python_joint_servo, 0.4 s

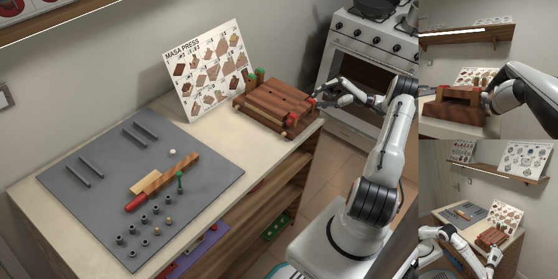R joints 71 58 79 42 126 -153, 498 -417 78, 60 67 -44, 65 -9 76, 5, tips 21 49 176, 22 86 178, 9 64 90, -14 61 80, -31 59 72. Torso joints 480. Base. Camera -72 761 1070, 51 -50 -71, -70 -72 1
arm.servo_j([1.235, 1.020, 1.388, 0.741, 2.201, -2.673])
arm.gripper.move(0.005)
arm.move_thumb(0.021, 0.049, 0.176)
arm.move_index(0.022, 0.086, 0.178)
arm.move_middle(0.009, 0.064, 0.090)
arm.move_ring(-0.014, 0.061, 0.080)
arm.move_little(-0.031, 0.059, 0.072)
torso.move(0.480)
base.move(0.000, 0.000, 0.000)

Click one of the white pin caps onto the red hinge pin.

arm.servo_j([1.235, 1.027, 1.368, 0.735, 2.204, -2.669])
arm.gripper.move(0.000)
arm.move_thumb(0.023, 0.070, 0.169)
arm.move_index(0.025, 0.066, 0.171)
arm.move_middle(0.009, 0.064, 0.089)
arm.move_ring(-0.014, 0.062, 0.079)
arm.move_little(-0.030, 0.058, 0.072)
